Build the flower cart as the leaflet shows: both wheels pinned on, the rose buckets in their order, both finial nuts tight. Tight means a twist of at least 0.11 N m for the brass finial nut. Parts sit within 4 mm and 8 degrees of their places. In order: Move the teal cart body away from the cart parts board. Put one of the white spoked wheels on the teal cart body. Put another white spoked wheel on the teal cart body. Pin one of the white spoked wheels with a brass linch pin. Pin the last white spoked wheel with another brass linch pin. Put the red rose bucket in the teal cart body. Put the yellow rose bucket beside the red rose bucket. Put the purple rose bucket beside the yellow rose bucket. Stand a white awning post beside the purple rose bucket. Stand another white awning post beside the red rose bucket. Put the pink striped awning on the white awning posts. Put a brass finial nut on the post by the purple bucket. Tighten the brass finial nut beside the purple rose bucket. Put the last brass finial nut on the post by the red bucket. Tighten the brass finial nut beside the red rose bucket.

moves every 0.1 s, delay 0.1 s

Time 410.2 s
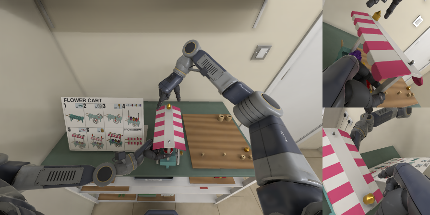C541 R508584354500600500414500450072t515488623i515606624m506544574r490540566l479539560e572558314 L506612308596526492491500400000t516466624i516445626m507455563r490457556l478458551e382579276 E500541

Rt500512501i500484501
Rt500511500i500489500
Rt500509500i500490500
Rt500511500i500488500
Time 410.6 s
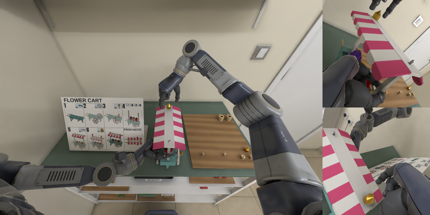C541 R508584354500600500414500450047t516503625i515587626m506544574r490540566l479539560e572558314 L506612308596526492491500400000t516465624i518445626m507455563r490457556l478458551e382579276 E500541

Rt500511500i500489500
Rt500510500i500489500
Rt500509500i500495500
Rt500509500i500496500
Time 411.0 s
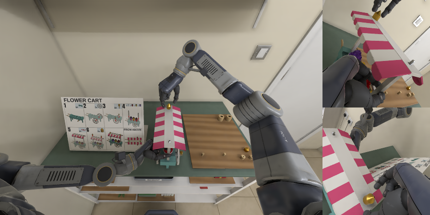C541 R508584354500600500414500450028t516515625i515573626m506544574r490540566l479539560e572558314 L506612308596526492491500400000t516465624i518445626m507455563r490457556l478458551e382579276 E500541

Rt500501499i500495499
Rt500509498i501486497m500500498r500501498l500500498
Rt500502500i500498500m500500501r500501500l501500500
Rt501511498i501493498m500500499r500500499l500500499
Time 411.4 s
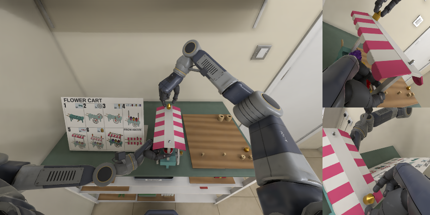C541 R508584354500600500414500450015t515523624i516563624m506544573r490540565l479539559e572558314 L506612308596526492491500400000t516465624i518445626m507455563r490457556l478458551e382579276 E500541

R501500499t500499501i499507502m500500501r500500501l500500501
R501502499i499506501
R502505499r500500501
R502507498
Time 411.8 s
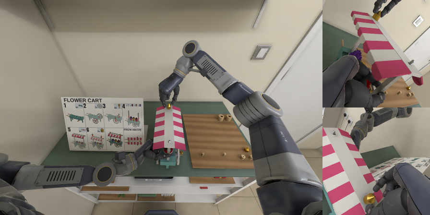C541 R509585354500600500414500450017t515524624i515569626m506543574r490541566l479539559e572559314 L506612308596526492491500400000t516465624i518445626m507455563r490457556l478458551e382579276 E500541

R502508498
hold
Lt502483494
hold
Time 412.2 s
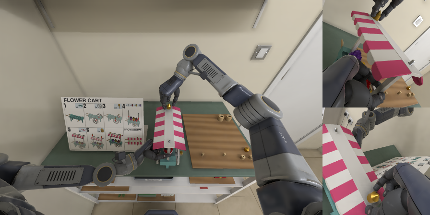C541 R509587354500600500414500450018t515523625i515570626m506543574r490540566l479539560e573561313 L506612308596526492491500400000t516465624i518445626m507455563r490457556l478458551e382579276 E500541

hold
R500500499t500506500i500494500
R499501499
Rt500506500i500494500
Rt499505500i500494500
Rt499505500i500494500
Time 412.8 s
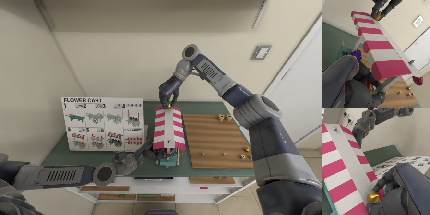C541 R509588354500600500414500450010t515529625i515565626m506543574r490540566l479539560e573561313 L506612308596526492491500400000t516465624i518445626m507455563r490457556l478458551e382579276 E500541

Rt500503500i501493500
Rt501505498i501494498
Rt501512496i502489496m500500498r500500497l500500498
Rt502518493i503484493m500500497l501500497
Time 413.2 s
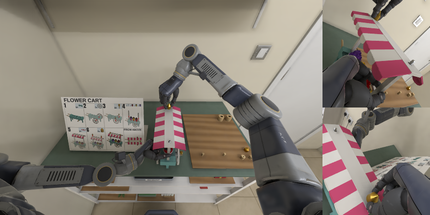C541 R509588354500600500414500450007t515530625i515562627m506543574r490540566l479539560e573561313 L506612308596526492491500400000t516465624i518445626m507455563r490457556l478458551e382579276 E500541

Rt501518494i502483494m500500497r500500497
Rt501518494i503483494m500500497r500500497l501501497
Rm500500497r500500497
Ri503483494m500500497r500500497l500500498
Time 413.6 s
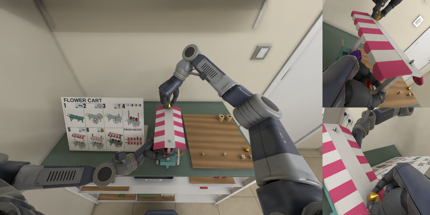C541 R509588354500600500414500450005t516532624i515561625m506544571r490540562l479539556e573561313 L506612308596526492491500400000t516465624i518445626m507455563r490457556l478458551e382579276 E500541

Rm500500497r500500497l500500498
R501499498501501500500
R501499498501504500500m500500497r500501497l500501498e505498499
R501500499500507500500
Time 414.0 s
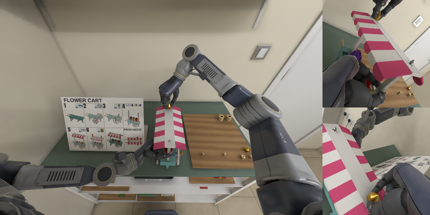C541 R509588354500600500413500450005t516532624i516561625m506544567r490540559l479540554e574561313 L506612308596526492491500400000t516465624i518445626m507455563r490457556l478458551e382579275 E500541

R501500499500509500500m500500497l500501498
R500500499500509500500
R501500499500509500500m500501498r499501499l500501499
R501500499500508500500
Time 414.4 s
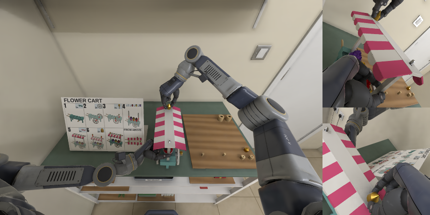C541 R509588354500600500408500461005t514532624i516561625m506544564r490541557l479541551e577562312 L506612308596526492491500400000t516465624i518445626m507455563r490457556l478458551e382579275 E500541

R500500499500505500500
Rt505517495r500501499
hold
hold
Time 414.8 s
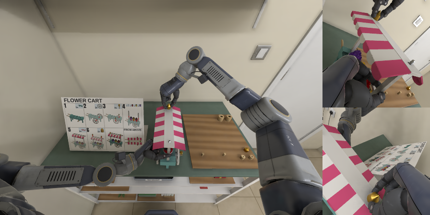C541 R509588354500600500405500468006t513532624i516561625m506545563r490542556l478542551e579562311 L506612308596526492491500400000t516465624i518445626m507455563r490457556l478458551e382579275 E500541

R501499499501504500500
R501499499501508500500
R500499499500509500500t506518494e509498496 L501499499t503483494
R500499499500510500500
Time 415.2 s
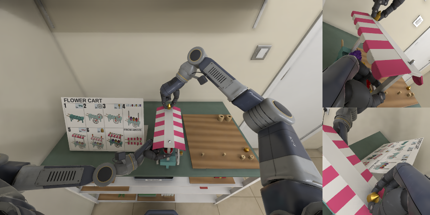C541 R509588354500600500403500476006t513532624i516560625m506545563r490543556l478542551e581563311 L506612308596526492491500400000t516465624i518445626m507455563r490457556l478458551e382579275 E500541

R501499499500510500500
R501499498500508500500
R500499498500505500500t509518494
hold
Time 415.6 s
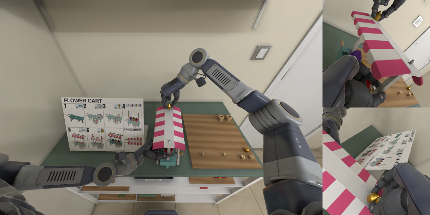C541 R509588354500600500401500488005t511532624i516560625m506545563r490543556l478542551e585562309 L506613308596526492491500400000t517465624i518445626m507455563r490457556l478458551e382579275 E500541

hold
R501499499501504500500
R501499498501508500500t511518494i502485494
R501499498500510500500
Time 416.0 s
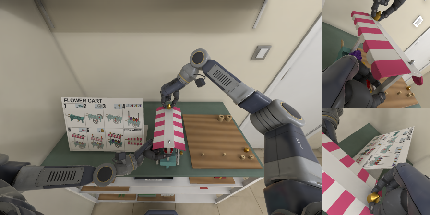C541 R509588354500600500400500493005t511532624i517560625m506545563r490543556l478542551e586562308 L506613308596526492491500400000t517465624i518445626m507455563r490457556l478458551e382579275 E500541

R500500499500510500500
R500500499500509500500
R500499498500509500500t513519494i501486495
hold
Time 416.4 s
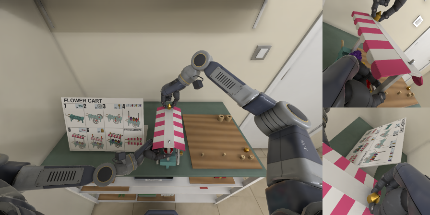C541 R509588354500600500400500507005t510531624i517559625m506545563r490543556l478542551e588563307 L506613308596526492491500400000t517465624i518445626m507455563r490457556l478458551e382579275 E500541

hold
hold
R500499499500505500500
R500499499500509500500
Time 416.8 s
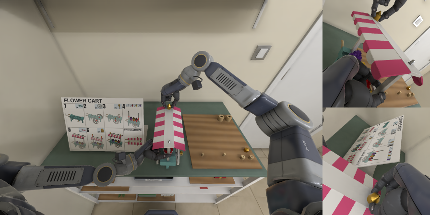C541 R509588354500600500401500510005t510531624i517559625m506545563r490543556l478542551e589563306 L506613308596526492491500400000t517465624i518445626m507455563r490457556l478458551e382579275 E500541

R501500499501510500500e507495496
R501500498501510500500
R501499498500510500500
R500499499500509500500
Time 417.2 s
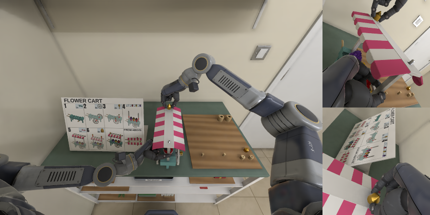C541 R509589354500600500403500524005t509531624i517559625m506545563r490543556l478542551e592561305 L506613308596526492491500400000t517465624i518445626m507455563r490457556l478458551e382580275 E500541

R499500499500506500500
hold
hold
Rt512514497i500490497
R501499499t504505499i500497499
